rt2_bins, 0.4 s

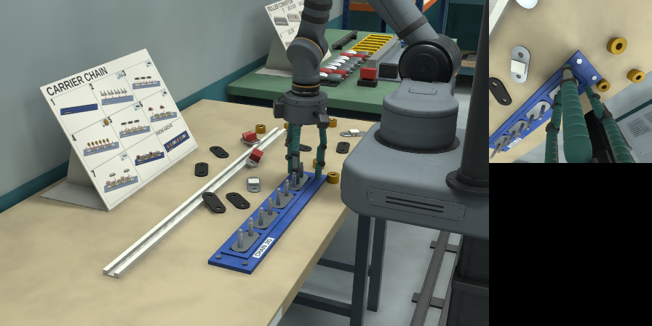R 340 -178 880, 1 0 -100, -2 -100 0, 64. Base. Camera -92 1107 1471, 38 -84 -39, -91 -41 0

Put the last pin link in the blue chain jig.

0 137 141 165 128 128 137 127 128 128 128
